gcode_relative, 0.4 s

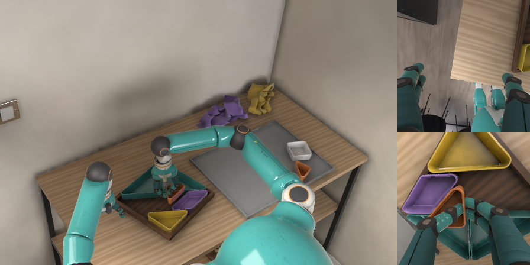R 524 -53 83, -8 -9 -99, 59 80 -12, 0, tips 0 -7 145, 12 7 146, -12 7 146. L 468 275 210, 0 0 -100, 0 -100 0, 126, tips 0 75 145, 12 -74 147, -12 -74 147. Base. Camera -380 828 1469, 50 -57 -65, -71 -70 7

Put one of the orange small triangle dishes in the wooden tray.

T1 G91 G1 X-0.6 Y0.5 Z-8.6 A0.7 B-2.1 C0.0 S0.0
